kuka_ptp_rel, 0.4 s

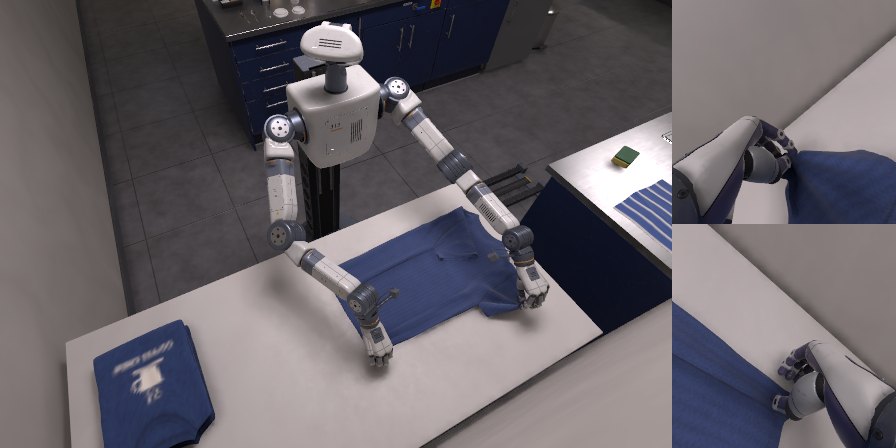R joints 55 21 -47 57 32 -59 27, 748 -208 19, 0 0 -100, 100 0 0, 28, tips 15 26 124, 21 69 125, 4 69 125, -12 69 122, -28 71 109. L joints 65 15 -35 25 51 -31 -16, 850 278 69, 30 -4 -95, -94 14 -31, 0, tips 17 -47 122, 29 -54 125, 3 -54 125, -13 -49 122, -28 -51 109. Torso joints 689. Base. Camera 996 -490 1183, -52 27 -81, 46 89 0

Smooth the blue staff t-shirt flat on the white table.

R: PTP_REL {A1 -0.15, A2 -0.33, A3 -0.03, A4 -0.88, A5 -0.09, A6 0.72, A7 -0.22}
R: GRIP(27.3)
R: SET_thumb({thumb_x -0.1, thumb_y 1.7, thumb_z 0.1})
R: SET_middle({middle_x 0.0, middle_y -1.0, middle_z 0.3})
R: SET_ring({ring_x 0.0, ring_y -3.5, ring_z 0.0})
R: SET_little({little_x 0.0, little_y -3.8, little_z 0.0})
L: PTP_REL {A1 0.18, A2 -0.16, A3 0.05, A4 -0.46, A5 0.17, A6 0.10, A7 -0.33}
